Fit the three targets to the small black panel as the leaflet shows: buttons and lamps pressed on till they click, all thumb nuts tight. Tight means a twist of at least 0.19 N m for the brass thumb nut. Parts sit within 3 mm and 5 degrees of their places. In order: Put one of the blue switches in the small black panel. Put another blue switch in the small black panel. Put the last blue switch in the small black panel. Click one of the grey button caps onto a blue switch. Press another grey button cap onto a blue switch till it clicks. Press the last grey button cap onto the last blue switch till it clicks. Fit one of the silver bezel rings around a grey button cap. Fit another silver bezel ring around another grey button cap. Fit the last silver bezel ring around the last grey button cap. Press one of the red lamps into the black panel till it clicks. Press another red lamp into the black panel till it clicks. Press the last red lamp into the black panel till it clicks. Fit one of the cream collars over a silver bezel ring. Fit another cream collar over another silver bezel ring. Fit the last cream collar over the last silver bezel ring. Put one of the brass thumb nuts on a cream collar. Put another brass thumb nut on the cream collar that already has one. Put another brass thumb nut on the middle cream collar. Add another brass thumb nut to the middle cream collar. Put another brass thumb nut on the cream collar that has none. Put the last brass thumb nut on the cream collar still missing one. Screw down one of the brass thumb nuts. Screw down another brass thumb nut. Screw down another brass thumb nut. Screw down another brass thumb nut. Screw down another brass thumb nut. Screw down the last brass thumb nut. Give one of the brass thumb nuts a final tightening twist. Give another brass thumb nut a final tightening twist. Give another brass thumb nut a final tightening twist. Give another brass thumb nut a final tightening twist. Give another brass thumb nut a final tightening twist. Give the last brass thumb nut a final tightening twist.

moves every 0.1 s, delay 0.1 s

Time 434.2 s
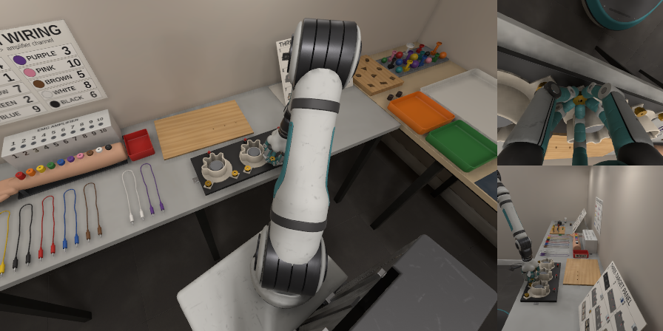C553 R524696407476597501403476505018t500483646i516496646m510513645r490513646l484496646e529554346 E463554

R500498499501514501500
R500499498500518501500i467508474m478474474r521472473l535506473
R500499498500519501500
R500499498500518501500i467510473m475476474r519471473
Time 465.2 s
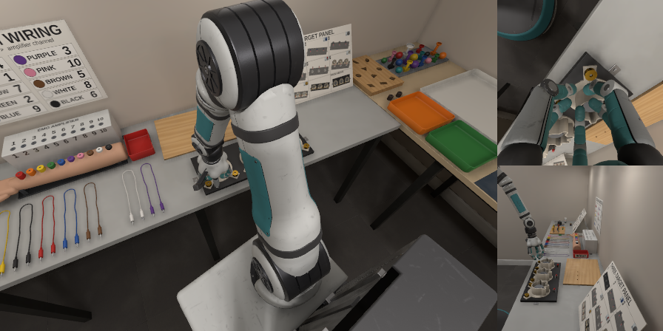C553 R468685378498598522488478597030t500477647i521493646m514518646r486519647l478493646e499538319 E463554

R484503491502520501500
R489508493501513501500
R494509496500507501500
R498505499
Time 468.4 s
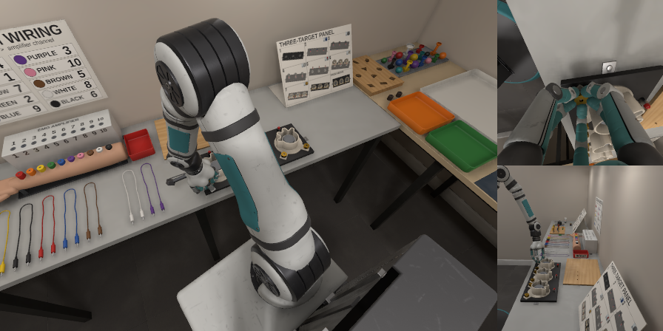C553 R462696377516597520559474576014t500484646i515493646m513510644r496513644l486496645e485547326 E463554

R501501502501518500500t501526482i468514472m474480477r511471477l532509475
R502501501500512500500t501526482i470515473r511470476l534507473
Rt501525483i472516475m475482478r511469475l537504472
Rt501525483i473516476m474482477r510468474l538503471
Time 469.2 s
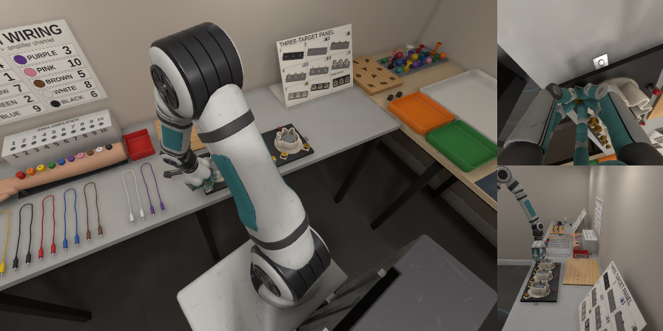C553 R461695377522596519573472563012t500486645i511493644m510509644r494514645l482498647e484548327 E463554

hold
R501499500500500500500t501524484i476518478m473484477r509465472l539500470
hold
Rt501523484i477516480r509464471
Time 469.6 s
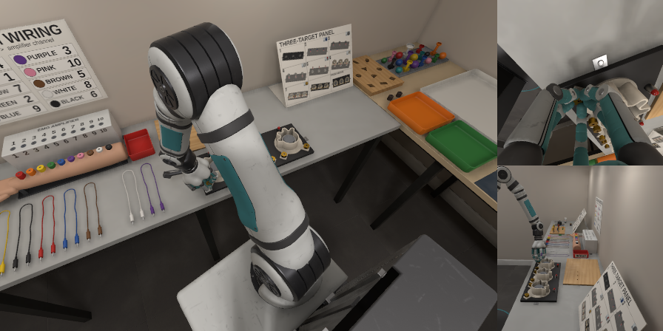C553 R461695377522596519572471563012t500487645i510497643m508510645r492514646l482493647e484548327 E463554

Rt501523484i478514481l539506469
Rt501522485i479510483m479481478r512466471l536509471
Rt500511494i490506493m490490491r508484489l520505489
Rt500499500i500499500m501500500r501500500l500501500
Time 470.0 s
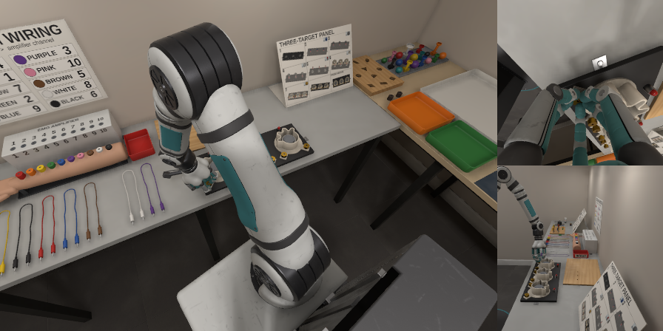C553 R461695377522596519572471563012t500487645i510498643m506511645r491513646l483492647e484548326 E463554

Ri501499500r500501500l499500500
Ri501499500m501501500
Rt500500499i501499500m501501500r499501500l500499499
Rt500499499i502499500m502502500r498502500l500499499
Rt500495499i506498501m504505500r496505500l497498499
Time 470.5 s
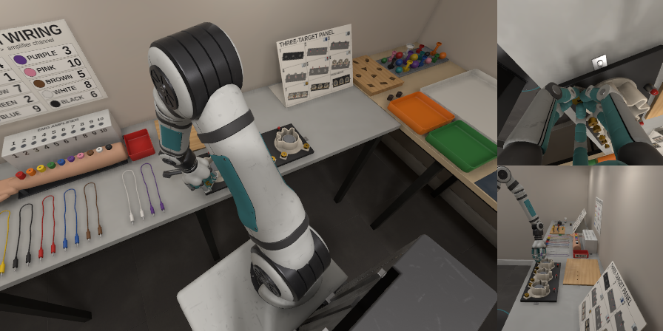C553 R461695377522596519572471563015t500484645i511497643m507512645r491514646l480492647e484548327 E463554

Rt500493500i510496502m506507501r494506500l496499499
Rt500493501i512495504m505505502r494506501l497501500
Rt500496502i508497504r497503501
R502498499499498501500t500495501i507497502m506507502r497503500l497501500
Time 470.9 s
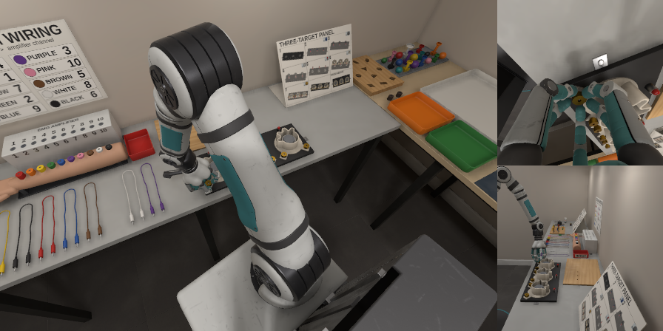C553 R461695377522596519572471563028t500477646i521493645m511516645r486520646l477491646e484548327 E463554

R503495497498493502500t500494501i505498501m508509502r497503500l496499500
R502489496498488502500t500495500m508510502l496499500
R500482496498486502500i503499500m507510502
R500484497498489502500m503505501
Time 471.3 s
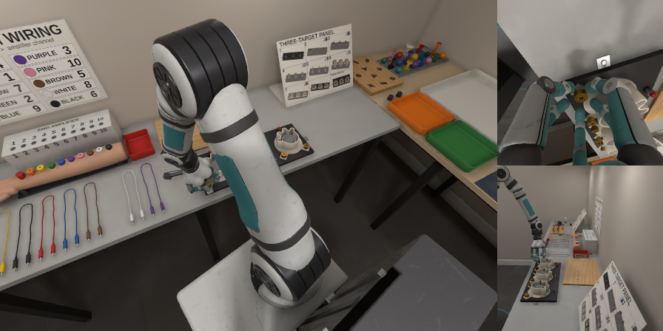C553 R461692376517597519565474572042t500471647i526491647m518524647r483523646l473491646e487544323 E463554

R501492498499494501500m499499500
R501498499m497497499
hold
hold
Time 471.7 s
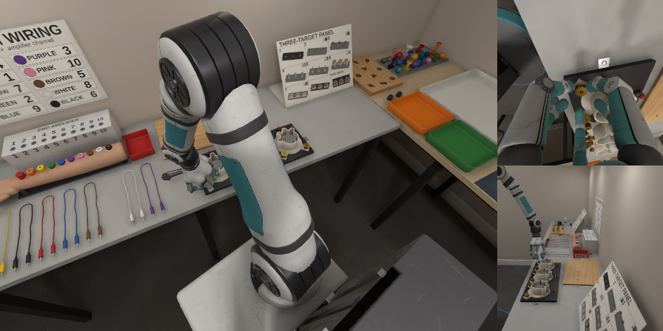C553 R461689375515597519559476577043t500471646i528491647m518525647r483523646l473491647e489543322 E463554

hold
R501488500
R501476500t500498500i502499500m501501500r499502500l498499500
R502465500498500502500t500494500i505498500m503504500r497505500l494498500
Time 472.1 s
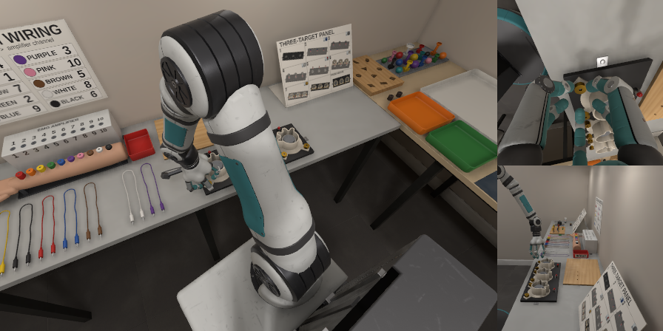C553 R461684375515597519559476577043t500471646i528491647m517524646r483523646l472491647e492541319 E463554

R503459499495500503500t500491500i508497500m505507500r495507500l491497500
R504456497493500505500t500493500i507498500
R506458491492500506500
R511469480492501506500
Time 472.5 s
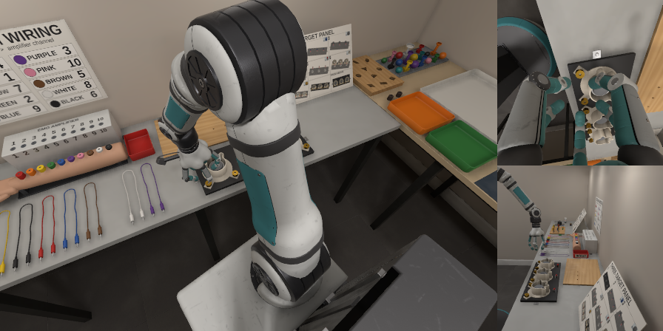C553 R462667373508599510560487579059t500462646i535488647m522530646r478530646l464488647e503534309 E463554

R515481471492500506500
R516491470493500505500
R513497475495500504500
R508500486
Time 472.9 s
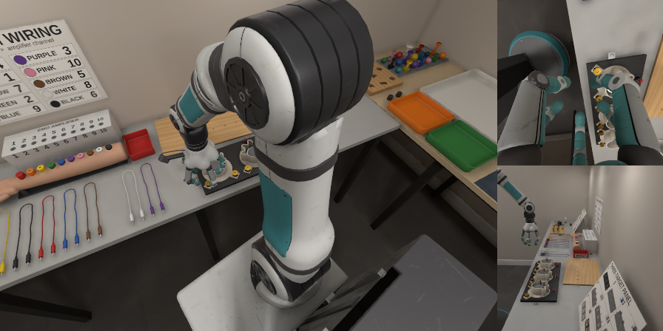C553 R468662361500600501561500579060t500462646i536488647m522531646r478530646l464488647e511531299 E463554

hold
R501500500499500500500
hold
hold
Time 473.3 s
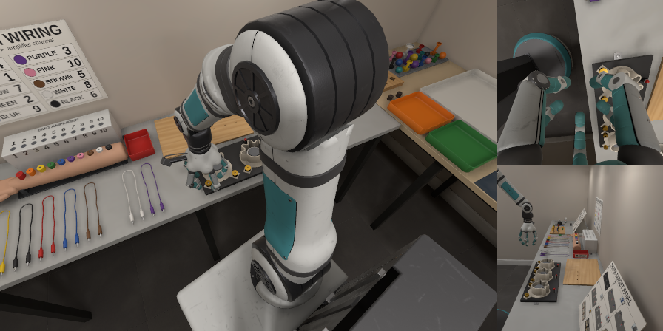C553 R468662360500600500561500579060t500462646i536488647m522531646r478530646l464488647e512531298 E463554

hold
hold
hold
hold
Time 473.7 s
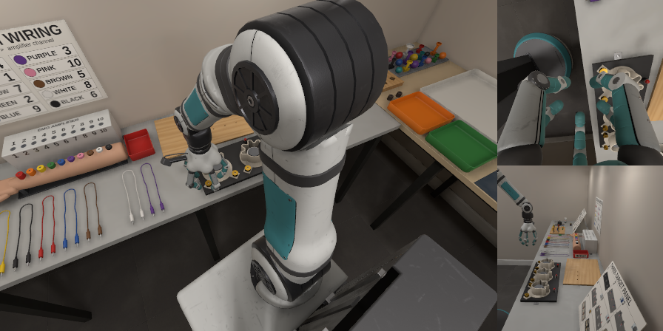C553 R468662360500600500561500579060t500462646i536488647m522531646r478530646l464488647e512531298 E463554

hold
hold
hold
hold
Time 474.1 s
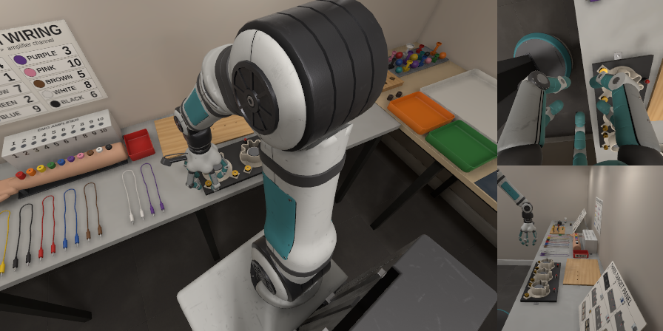C553 R468662360500600500561500579060t500462646i536488647m522531646r478530646l464488647e512531298 E463554

done
